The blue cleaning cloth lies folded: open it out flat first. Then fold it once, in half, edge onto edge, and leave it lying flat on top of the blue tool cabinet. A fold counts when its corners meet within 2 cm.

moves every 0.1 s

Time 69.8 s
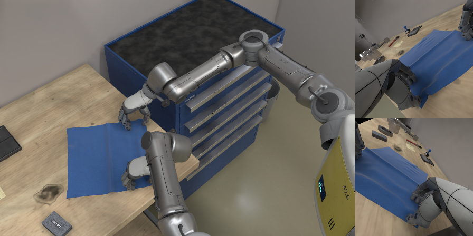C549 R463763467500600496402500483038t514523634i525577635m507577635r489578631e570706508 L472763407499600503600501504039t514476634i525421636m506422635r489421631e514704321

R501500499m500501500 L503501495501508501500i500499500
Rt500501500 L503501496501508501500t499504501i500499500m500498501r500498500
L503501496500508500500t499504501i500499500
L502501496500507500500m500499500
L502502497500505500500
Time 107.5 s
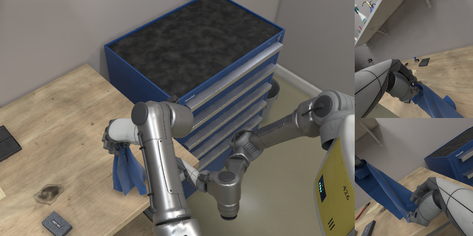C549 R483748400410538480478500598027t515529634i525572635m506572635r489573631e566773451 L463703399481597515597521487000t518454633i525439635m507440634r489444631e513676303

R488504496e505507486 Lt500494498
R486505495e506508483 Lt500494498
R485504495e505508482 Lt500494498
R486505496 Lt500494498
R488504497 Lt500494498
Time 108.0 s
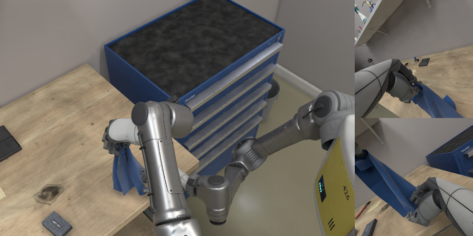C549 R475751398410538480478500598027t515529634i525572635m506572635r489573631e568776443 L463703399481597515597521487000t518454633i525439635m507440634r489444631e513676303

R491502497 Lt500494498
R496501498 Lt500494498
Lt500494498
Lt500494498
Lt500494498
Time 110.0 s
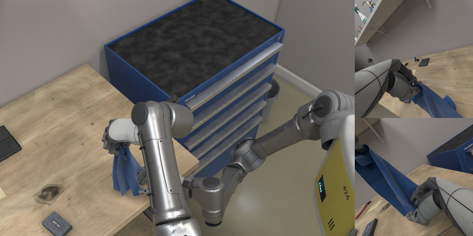C549 R472752397410538480478500598023t515531634i525571635m506570635r489570631e567776442 L463703399481597515597521487000t518454633i525439635m507440634r489444631e513676303

Rt500503500i500497500m500495500r500495500 Lt500494498
Rt500502500i500497500m500495500r500495500 Lt500494498
Rt500502500i500497500m500495500r500495500 Lt500494498
Rt500503500i500496500m500495500r500495500 Lt500494498
Ri500496500m500495500r500495500 Lt500494498
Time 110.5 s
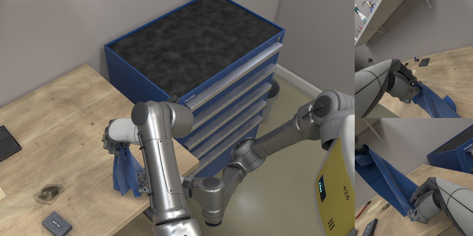C549 R472752397410538480478500598013t516535634i525566635m506562635r489562631e567776442 L463703399481597515597521487000t518454633i525439635m507440634r489444631e513676303

Rt500503500i500496500m500495500r500495500 Lt500494498
Rt500503501i500496501m500495500r500495500 Lt500494498
Rt500503501i500496501m500495500r500495500 Lt500494498
Rt501504500i500495500m500495500r500495500 Lt500494498
Rt501506500i500493500m500495500r500495500 Lt500494498
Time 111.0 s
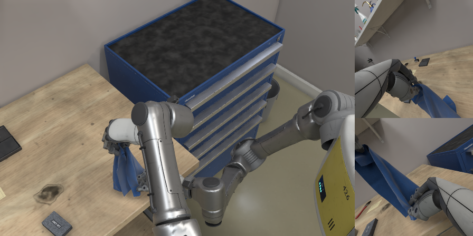C549 R472752397410538480478500598002t517539635i525560636m506555636r489555632e567776442 L463703399481597515597521487000t518454633i525439635m507440634r489444631e513676303

Rt501506500i500493499 Lt500494498
Rt501507499i500493498 Lt500494498
Rt501507499i499496499 Lt500494498
Rt501509498i499496499m500496498 Lt500494498
Rt502514496i498494498m500494497 Lt500494498
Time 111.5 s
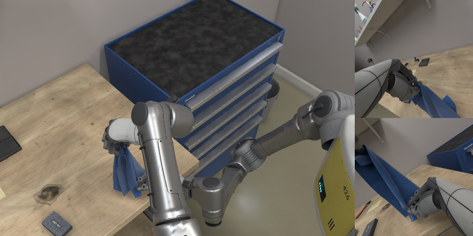C549 R472752397410538480478500598000t517541636i526555636m507554637r489551632e567776442 L463703399481597515597521487000t518454633i525439635m507440634r489444631e513676303

Rt502517494i498491497 Lt500494498
Rt502517494 Lt500494498
Rt502517494 Lt500494498
Rt502517494 Lt500494498
Rt502517494 Lt500494498
Rt502517494 Lt500494498
Rt502517494 Lt500494498
Rt502517494 Lt500494498
Rt502517495 Lt500494498
Rt502517495 Lt500494498
Rt502517495 Lt500494498
Rt502517494 Lt500494498
Rt502517494 Lt500494498
Rt502517494 Lt500494498
Rt502517494 Lt500494498
Rt502517494 Lt500494498
Rt502517494 Lt500494498
Rt502517495 Lt500494498
Rt502517495 Lt500494498
Rt502517494 Lt500494498
Rt502517494 Lt500494498
Rt502517494 Lt500494498
Rt502517494 Lt500494498
Rt502517494 Lt500494498
Rt502517495 Lt500494498
Rt502517495 Lt500494498
Rt502517495 Lt500494498
Rt502517494 Lt500494498
Rt502517494 Lt500494498
Rt502517494 Lt500494498
Rt502517494 Lt500494498
Rt502517494 Lt500494498
Rt502517494 Lt500494498
Rt502517495 Lt500494498
Rt502517495 Lt500494498
Rt502517495 Lt500494498
Rt502517494 Lt500494498
Rt502517494 Lt500494498
Rt502517494 Lt500494498
Rt502517494 Lt500494498
Rt502517494 Lt500494498
Rt502517494 Lt500494498
Rt502517494 Lt500494498
Rt502517495 Lt500494498
Rt502517495 Lt500494498
Rt502517495 Lt500494498
Rt502517494 Lt500494498
Rt502517494 Lt500494498
Rt502517494 Lt500494498
Rt502517494 Lt500494498
Rt502517494 Lt500494498
Rt502517494 Lt500494498
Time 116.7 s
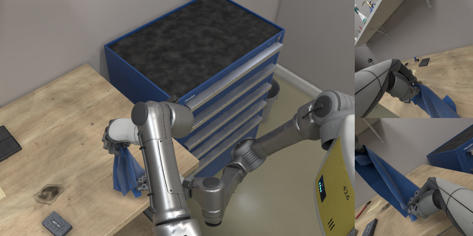C549 R472752397410538480478500598000t517541636i526553635m507554637r489551632e567776442 L463703399481597515597521487000t518454633i525439635m507440634r489444631e513676303

Rt502517494 Lt500494498
Rt502517495 Lt500494498
Rt502517495 Lt500494498
Rt502517495 Lt500494498
Rt502517494 Lt500494498
Rt502517494 Lt500494498
Rt502517494 Lt500494498
Rt502517494 Lt500494498
Rt502517494 Lt500494498
Rt502517494 Lt500494498
Rt502517495 Lt500494498
Rt502517495 Lt500494498
Rt502517494 Lt500494498
Rt502517494 Lt500494498
Rt502517494 Lt500494498
Rt502517494 Lt500494498
Rt502517494 Lt500494498
Rt502517494 Lt500494498
Rt502517495 Lt500494498
Rt502517495 Lt500494498
Rt502517495 Lt500494498
Rt502517494 Lt500494498
Rt502517494 Lt500494498
Rt502517494 Lt500494498
Rt502517494 Lt500494498
Rt502517494 Lt500494498
Rt502517494 Lt500494498
Rt502517494 Lt500494498
Rt502517495 Lt500494498
Rt502517495 Lt500494498
Rt502517495 Lt500494498
Rt502517494 Lt500494498
Rt502517494 Lt500494498
Rt502517494 Lt500494498
Rt502517494 Lt500494498
Rt502517494 Lt500494498
Rt502517494 Lt500494498
Rt502517494 Lt500494498
Rt502517495 Lt500494498
Rt502517495 Lt500494498
Rt502517494 Lt500494498
Rt502517494 Lt500494498
Rt502517494 Lt500494498
Rt502517494 Lt500494498
Rt502517494 Lt500494498
Rt502517494 Lt500494498
Rt502517495 Lt500494498
Rt502517495 Lt500494498
Rt502517495 Lt500494498
Rt502517494 Lt500494498
Rt502517494 Lt500494498
Rt502517494 Lt500494498
Rt502517494 Lt500494498
Rt502517494 Lt500494498
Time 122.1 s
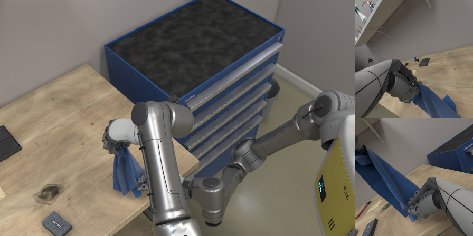C549 R472752397410538480478500598000t517541635i526553635m507554637r489551632e567776442 L463703399481597515597521487000t518454633i525439635m507440634r489444631e513676303

Rt502517494 Lt500494498
Rt502517494 Lt500494498
Rt502517495 Lt500494498
Rt502517495 Lt500494498
Rt502517494 Lt500494498
Rt502517494 Lt500494498
Rt502517494 Lt500494498
Rt502517494 Lt500494498
Rt502517494 Lt500494498
Rt502517494 Lt500494498
Rt502517495 Lt500494498
Rt502517495 Lt500494498
Rt502517494 Lt500494498
Rt502517494 Lt500494498
Rt502517494 Lt500494498
Rt502517494 Lt500494498
R501497506502498499500t502517494 Lt500494498
R501496515504496497500t502517494 Lt500494498
R501495523506494495500t502517495 L502498500t500494498
R501493528507493494500t502517495e501489534 Lt500494498
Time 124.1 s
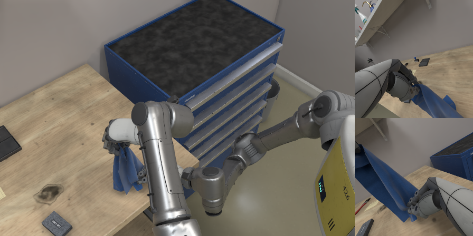C549 R472751404413544477471495596000t517541636i526553635m507554637r489551632e568775449 L463702399481597515597521487000t518454633i525439635m507440634r489444631e513676303

R502492530508492494500t502517495e501486538 Lt500494498
R502491530509492493500t502517494e502485538 Lt500494498
R501490529510492493500t502517494e502483536 L502498499t500494498
R501488527509492493500t502517494m499493496e501481534 Lt500494498
R502486526509491493500t502517494e501479533 L502498499t500494498
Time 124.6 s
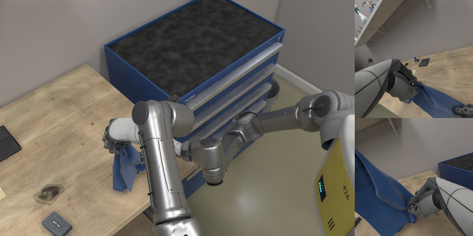C549 R473747420424559472456484588000t517542635i526553635m507554637r489551632e570766468 L463702399481597515597521487000t518454633i525439635m507440634r489444631e513675303

R502484525510491492500t502517494e499476533 L502498499t500494498
R502481524510491492500t502516495e498473532 L502497499t500494498
R502479524510491492500t502516495e498470532 L502496499t500494498
R503477523510491492500t502516495e498468531 L503496498t500494498
R503476521510490492500t502516495 L503496498t500494498
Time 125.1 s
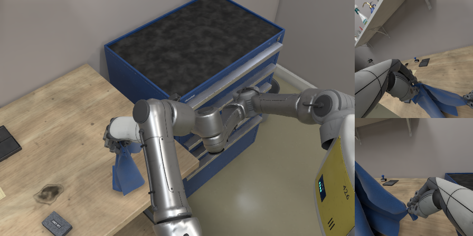C549 R474738433438574473439477576000t517542635i526553635m507554637r489551632e569752486 L464701399481597515597521487000t518454633i525439635m507440634r489444631e513675303

R502475519510490492500t502516495 L503496499t500494498
R501476518510491492500t502516495 L503496499t500494498
R502474517510491492500t502516495 L503496499t500494498
R502472516510491492500t502516494 L503496499t500494498
R502471515510490492500t502516494e496460518 L503495499t500494498
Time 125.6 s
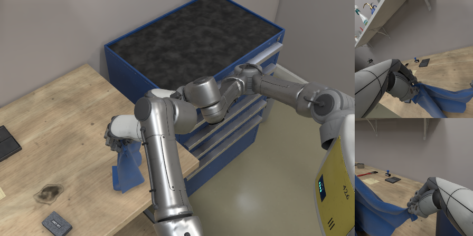C549 R475725443455586478423475559000t517542635i526553635m507554637r489551632e568733498 L464700399481597515597521487000t518454633i525439635m507440634r489444631e513674303

R501471514510490492500t502516495e496460516 L503495498t500494498
R501470513510491492500t502516495 L504495498t500494498
R502470511510491493500t502516495 L504495498500499500500t500494498
R502471509509491493500t502516495 L503495499t500494498
R501472508509492493500t502516495 L503495499t500494498
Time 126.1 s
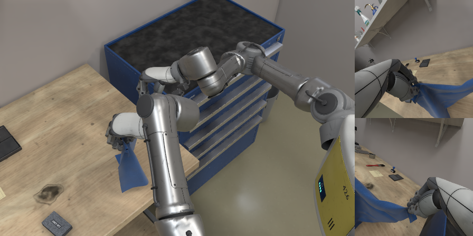C549 R476711450471595488411478540000t517542635i526553635m507554637r489551632e566714504 L466697399481597515597521488000t518454633i525439635m507440634r489444631e513672303

R501473507509492493500t502516495 L504495499t500494498
R501473506509492493500t502516495 L504494499t500494498
R501472504508492493500t502516495 L504494499t500494498
R501474504508492494500t502516495 L504494499t500494498
R501478503507493495500t502516495 L503495499t500494498
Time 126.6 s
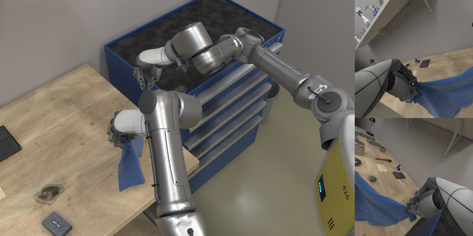C549 R476698454483599500404484523000t517542636i526553635m507554637r489551632e561700504 L467695399481597515597521487000t518454633i525439635m507440634r489444631e513671304

R502482502505495496500t502516494 L503496499t500494498
R501488501t502516494 Lt500494498
R501495500501499500500t502516495 Lt500494498
Rt502516495 Lt500494498
Rt502516495 Lt500494498
